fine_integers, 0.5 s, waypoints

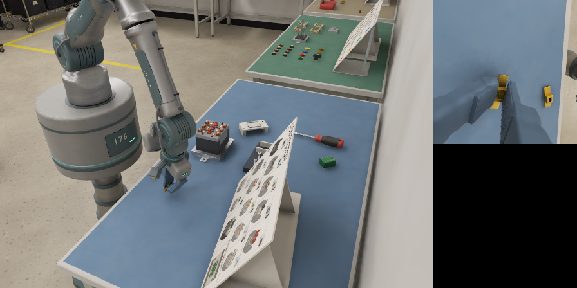R 461 -109 38, -29 10 -95, -90 31 31, 10. Base. Camera 1017 -691 732, -45 69 -57, 84 54 -2
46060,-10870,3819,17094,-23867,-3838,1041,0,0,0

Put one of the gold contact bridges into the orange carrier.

45578,-2814,7736,23153,-16798,-2669,34,-16,16,0
